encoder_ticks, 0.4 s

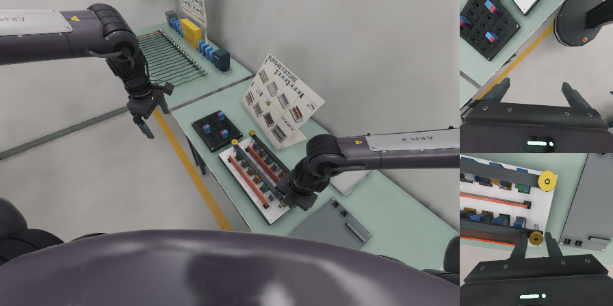R joints 100 49 -126 132 -64 -14 -155, 311 -183 114, 0 0 -100, -60 -80 0, 37. L joints 127 45 -133 97 -72 24 37, 508 284 273, 0 -1 -100, -99 16 0, 110. Torso joints 849. Base. Camera 126 5 696, 54 4 -84, 7 -100 0
3186,2602,614,3549,1324,1892,286,37,3495,2556,540,3154,1228,2318,2474,110,849,0,0,2048

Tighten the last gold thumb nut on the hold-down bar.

3185,2602,613,3548,1324,1893,285,32,3495,2555,540,3153,1228,2318,2474,110,849,0,0,2048
